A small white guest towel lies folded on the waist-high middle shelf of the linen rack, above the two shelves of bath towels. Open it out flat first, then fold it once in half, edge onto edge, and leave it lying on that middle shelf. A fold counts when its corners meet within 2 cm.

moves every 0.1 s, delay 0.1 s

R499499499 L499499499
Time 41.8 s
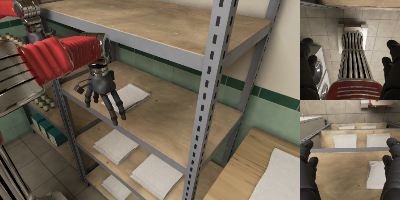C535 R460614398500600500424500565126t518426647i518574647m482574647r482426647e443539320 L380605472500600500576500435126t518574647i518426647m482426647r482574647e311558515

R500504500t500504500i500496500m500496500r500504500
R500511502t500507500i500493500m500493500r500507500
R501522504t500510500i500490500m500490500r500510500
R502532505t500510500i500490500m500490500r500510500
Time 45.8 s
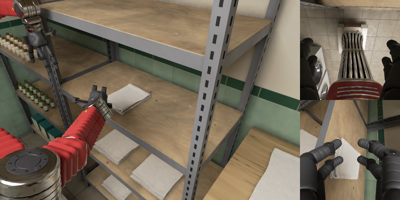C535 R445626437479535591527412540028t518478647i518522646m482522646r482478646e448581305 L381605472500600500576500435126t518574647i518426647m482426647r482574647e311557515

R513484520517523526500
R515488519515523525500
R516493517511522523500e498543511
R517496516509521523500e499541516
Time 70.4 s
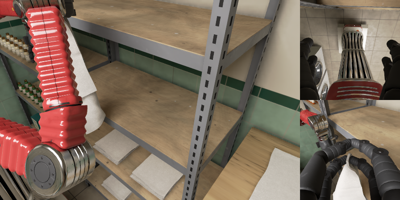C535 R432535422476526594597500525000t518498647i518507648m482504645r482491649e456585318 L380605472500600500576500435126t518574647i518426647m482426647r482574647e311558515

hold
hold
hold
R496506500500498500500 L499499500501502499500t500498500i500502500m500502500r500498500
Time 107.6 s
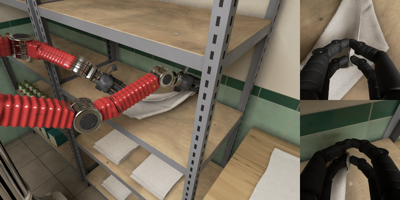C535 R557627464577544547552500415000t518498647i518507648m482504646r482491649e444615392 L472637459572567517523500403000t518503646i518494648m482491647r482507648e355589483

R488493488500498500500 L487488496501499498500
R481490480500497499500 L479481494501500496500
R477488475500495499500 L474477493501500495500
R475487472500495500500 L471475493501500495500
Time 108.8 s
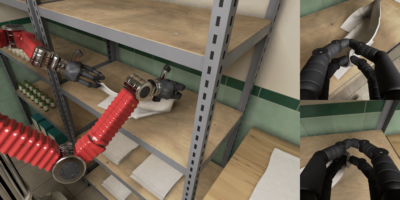C535 R528616435566542562568500427000t518498647i518507648m482504646r482491649e435638362 L444616453582554519523500403000t518503646i518494648m482491647r482507648e340583501

R476491471502494499500 L481489496501500498500
R476491471501494499500 L481489497500500498500
R475491471501493500500 L482489497500500498500
R475490470501493499500 L481489497501500498500
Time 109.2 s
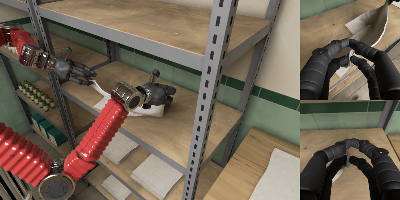C535 R517612423561539569575500434000t518498647i518507648m482504646r482491649e430642349 L436611452584551520523499403000t518503646i518494648m482491647r482507648e337582504

R476490471501494499500 L482489496501500498500
R476490472501494499500 L482489497501500498500
R476489473501494500500 L483489497500500498500
R476486472501495500500 L484488496500499498500
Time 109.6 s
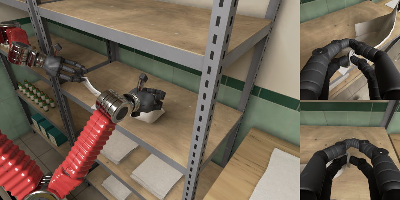C535 R506609410555537575581499441000t518498647i518507648m482504646r482491649e425644337 L428607450586548520523500403000t518503646i518494648m482491647r482507648e333581507

R476484473501497500500 L486487496501499498500
R476484473500498500500 L487486497
R477484474500498500500 L486487497500499499500
R477483474500497500500 L486487497500499499500
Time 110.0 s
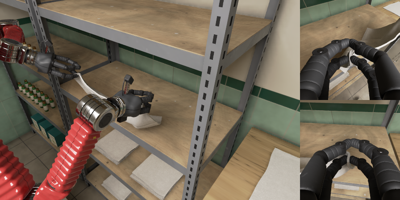C535 R495602399551537577583499445000t518498647i518507648m482504646r482491649e420644329 L422601449587545521524500403000t518503646i518494648m482491647r482507648e331579508

R478484474500497501500 L487487496
R482487479500498501500 L490489497501500499500
R487490485500499500500 L493492498
R494494492500499500500 L496496500
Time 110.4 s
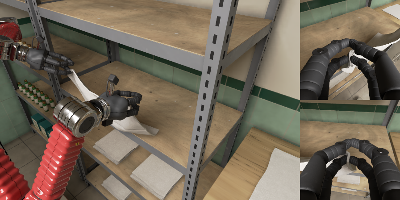C535 R486597389549537579585500448000t518498647i518507648m482504646r482491649e418643323 L417597448587544522524500403000t518503646i518494648m482491647r482507648e331577509

L498498500500499500500
hold
hold
R499498500
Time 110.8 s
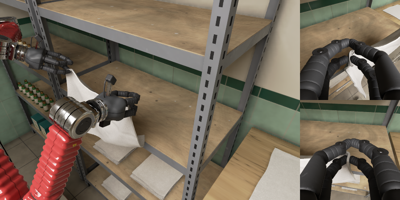C535 R485596388548537579586500448000t518498647i518507648m482504646r482491649e417643322 L416596448587544523525500403000t518503646i518494648m482491647r482507648e331576509

hold
hold
hold
hold
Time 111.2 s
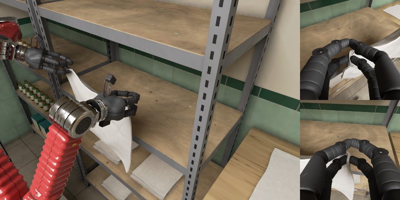C535 R485596388548537579586500448000t518498647i518507648m482504646r482491649e417643322 L417596448587544523525500403000t518503646i518494648m482491647r482507648e331576509

hold
hold
hold
hold
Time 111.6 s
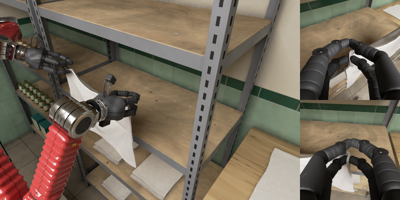C535 R485596388548537579586500448000t518498647i518507648m482504646r482491649e417643322 L416596448587544522525500403000t518503646i518494648m482491647r482507648e331576509

hold
hold
hold
hold
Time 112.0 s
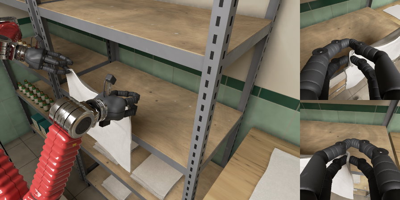C535 R485596388548537579586500448000t518498647i518507648m482504646r482491649e417643322 L416596448587544522525500403000t518503646i518494648m482491647r482507648e331576509

hold
hold
hold
hold
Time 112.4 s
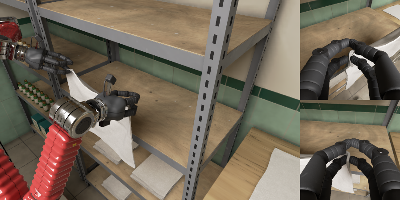C535 R485596388548537579586500448000t518498647i518507648m482504646r482491649e417643322 L416596448587544522525500403000t518503646i518494648m482491647r482507648e331576509

hold
hold
hold
hold
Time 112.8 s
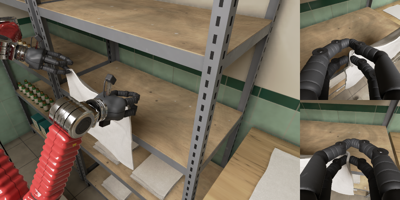C535 R485596388548537579586500448000t518498647i518507648m482504646r482491649e417643322 L416596448587544522525500403000t518503646i518494648m482491647r482507648e331576509

hold
hold
hold
hold
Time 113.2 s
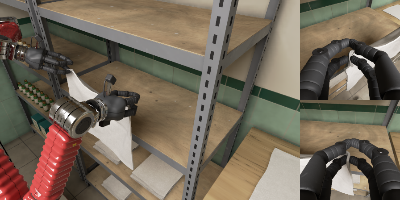C535 R485596388548537579586500448000t518498647i518507648m482504646r482491649e417643322 L416596448587544522525500403000t518503646i518494648m482491647r482507648e331576509

hold
hold
hold
hold
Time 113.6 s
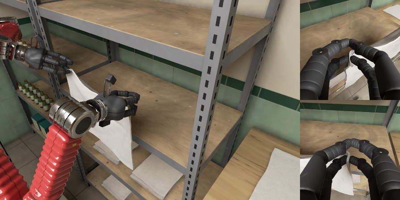C535 R485596388548537579586500448000t518498647i518507648m482504646r482491649e417643322 L416596448587544522525500403000t518503646i518494648m482491647r482507648e331576509

hold
hold
hold
hold
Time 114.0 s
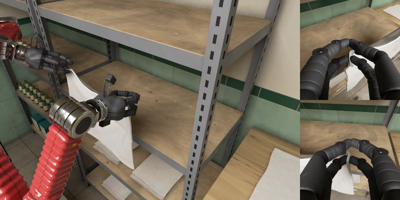C535 R485596388548537579586500448000t518498647i518507648m482504646r482491649e417643322 L416596448587544522525500403000t518503646i518494648m482491647r482507648e331576509

hold
hold
hold
hold
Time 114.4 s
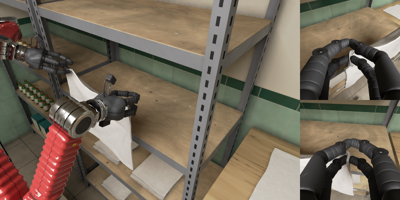C535 R485596388548537579586500448000t518498647i518507648m482504646r482491649e417643322 L416596448587544522525500403000t518503646i518494648m482491647r482507648e331576509

hold
hold
hold
hold
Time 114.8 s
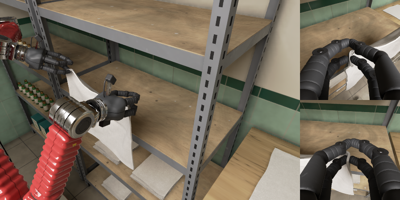C535 R485596388548537579586500448000t518498647i518507648m482504646r482491649e417643322 L416596448587544522525500403000t518503646i518494648m482491647r482507648e331576509

hold
hold
hold
hold
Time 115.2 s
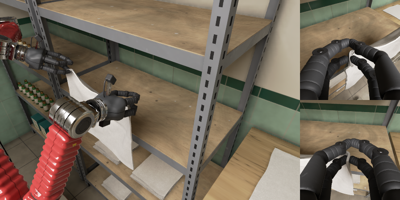C535 R485596388548537579586500448000t518498647i518507648m482504646r482491649e417643322 L416596448587544522525500403000t518503646i518494648m482491647r482507648e331576509

hold
R503504504 L504504504
R508510509 L508510509500499499500
R513517515500501500500 L512517515500497499500
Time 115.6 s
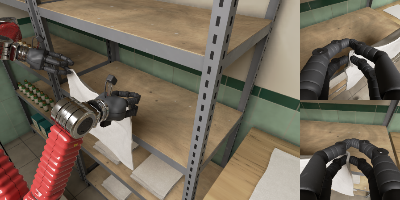C535 R486598389548537579586500448000t518498647i518507648m482504646r482491649e417643322 L418598449587544523525500403000t518503646i518494648m482491647r482507648e330577509

R517522519499502501500 L516521519500497499500
R518524520 L518524520500497500500
R518524521499502500500 L518525520500496499500
R517524521 L517524519500496499500e500501500
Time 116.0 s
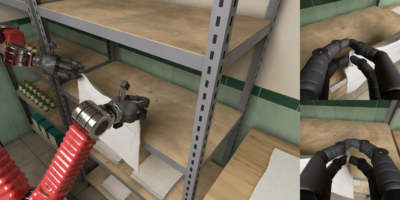C535 R494608398549539578585500447000t518498647i518507648m482504646r482491649e416645326 L425608457586543527530500405000t518503646i518494648m482491647r482507648e328583510

R518525521500501500500 L518524520501497499500e507470499
R518524520500502501500 L518523519501497499500e515446494
R518523520e499503509 L517524519500497500500e522439485
R517524520499501500500e502503515 L517524520500496500500e528437473
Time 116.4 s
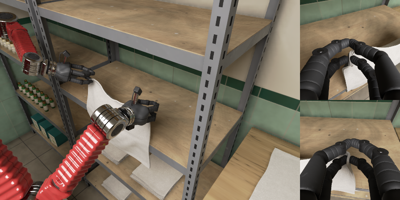C535 R502619407550539577583501445000t518498647i518507648m482504646r482491649e416648332 L433619466585541532535500406000t518503646i518494648m482490647r482507648e332573508

R518524520499502500500e503504518 L517524521500496500500e533443462
R519523521e504503518 L518522522500496500500r500455465e533456456
R519522523499502501500 L519521524500496499500e531472457
R519518523 L519518524500495499500e523496472
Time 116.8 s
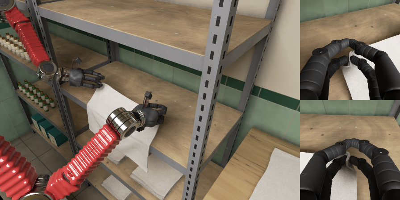C535 R511630417552541575582500443000t518498647i518507648m482504646r482491649e418649339 L441630476584540537540500408000t518503646i518494648m482490647r482507648e345549493

R521514524499502500500 L520514525500494499500e514514489
R522514526499502500500 L521514525500494499500e510521496
R522514527499502501500 L522514525501495499500e508528500
R522513526499502501500 L522514524501495498500e506530501
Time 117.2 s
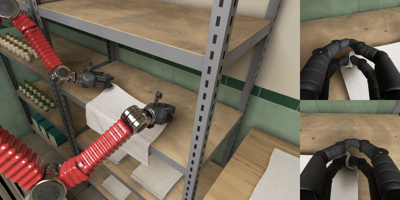C535 R520637428553542573581500441000t518498647i518507648m482504646r482491649e422647348 L451637488582538543547500412000t518503646i518494648m482490647r482507648e352552486

R521512525499503500500 L521513524501495498500e506531500
R520510524499503500500e505493515 L520511524501496499500e504531501
R518508521499502501500e511490522 L517509521501496499500e503527499
R517507519499502501500 L516508519501496499500e503525497
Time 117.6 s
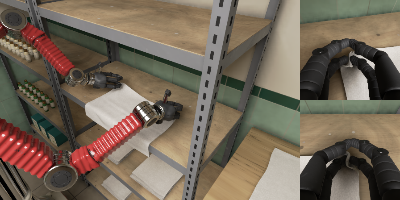C535 R530643439555544571579500438000t518498647i518507648m482504646r482491649e428643358 L460643499579536549553500415000t518503646i518494648m482490647r482507648e355565486

R516504519499502500500 L516505518501497498500e502524497
R515505518499502500500 L515504517501498498500e503524496
R515503518499502501500 L515504517501497499500e503524493
R515504517 L515504517501497499500e504526491
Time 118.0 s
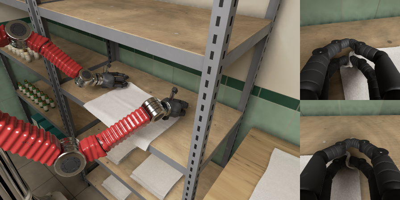C535 R537646448557545569577500436000t518498647i518507648m482504646r482491649e433639368 L468646507577534553557500418000t518503646i518494648m482490647r482506648e356576484

R514504517499502501500 L514505517501497499500e504525488
R511503513 L511504513m500545467e504521489
R507501509 L508501508500499499500e503516491
R503500504 L503499504
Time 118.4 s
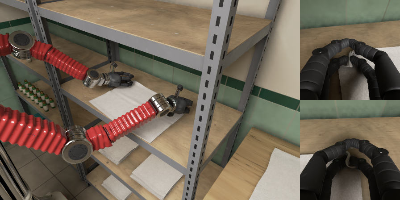C535 R543649454557547567576501435000t518498647i518507648m482504646r482491649e437632376 L473649514576533556560500420000t518503646i518494648m482490647r482506648e358586480

hold
hold
hold
hold
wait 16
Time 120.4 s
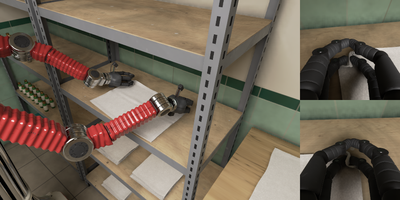C535 R544649455557547567576500435000t518498647i518507648m482504646r482491649e438631377 L474649514576533557560500420000t518503646i518494648m482490647r482506648e358588479

hold
hold
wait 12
R504500503
R507501506499501499500t500531478i500457466m500460469r500546464 L499499499501499500500t500471480i500544465m500544468r500456466
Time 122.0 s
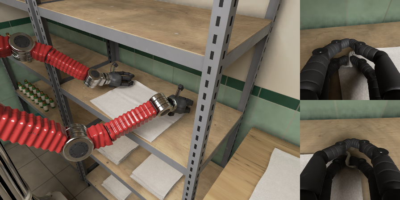C535 R544649455557547567576500435000t518498647i518507648m482504646r482491649e438631377 L474649514576533557560500420000t518503646i518494648m482490647r482506648e358588479

R506502504t500519487i500469478m500473481r500534477 L498501501501498500500t500482487i500531477m500532479r500468478
R505502500t500494497i500497494m500500496r500505493 L497502502500497500500t500506497i500503494m500505494r500497494
R505502497t500477500i500519499m500521501r500484498 L496502502500497500500t500519500i500480499m500485499r500519499
R505503496t500478500i500522500m500525501r500481498 L496502502500497500500t500522501i500477500m500481499r500522499
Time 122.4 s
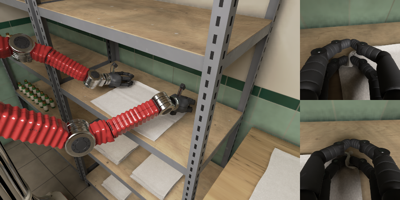C535 R547649457558547566575500434000t518494645i518506645m482505644r482489647e440628379 L473649515574532559562500422000t518508645i518495645m482489646r482508646e358589478

R504502495t500482501m500526502r500480499 L496501503500497500500i500479502m500479501r500523500
R503502496m500511500r500482500 L496500502500497500500m500489501r500519500
R503501497m500502500r500486500 L496500502500497500500m500498500r500514500
R503501497r500490501 L496500502500497500500m500501500
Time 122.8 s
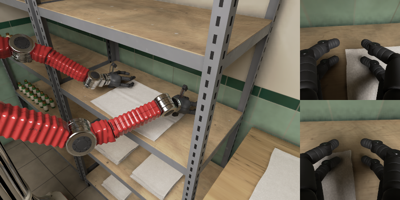C535 R549649455559547566575499434039t518473646i518527646m482530646r482471645e441627379 L471650517571532562566500425039t518527646i518473646m482470646r482531645e358589478

R503501496 L496500502500497500500m500502500r500505501
R503501496r500497501 L496500502500497501500r500501501
R503501496r500499501 L496500503500497501500r500498501
R504502496500500500500r500502501 L496500503500497500500r500495501
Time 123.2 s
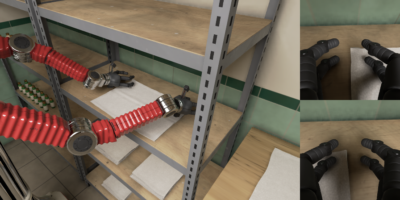C535 R550649454558547566575500434040t518472646i518528646m482528646r482464646e442626379 L469650518568532565569500428039t518528646i518473647m482472646r482538646e358589478

R504502496r500505501 L496500503500497500500r500494501
R504500495r500507501 L496499503501497501500r500493500
R504494495r500509501 L496493503501498501500r500493500
R504487495r500509500 L496486502r500493500
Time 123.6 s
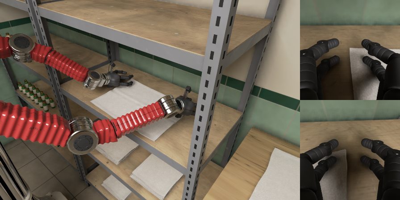C535 R552649452558547567575500434040t518472646i518528646m482528646r482465647e443624378 L468649519566532568572500431039t518528646i518473647m482472646r482533647e358589478

R499477494r500508500 L496477499500500501500r500494500
R492472493r500503499 L496472494499500501500r500498500
R487472491r500500499 L496471490498500502500
R486476491 L496476490497500503500r500501500
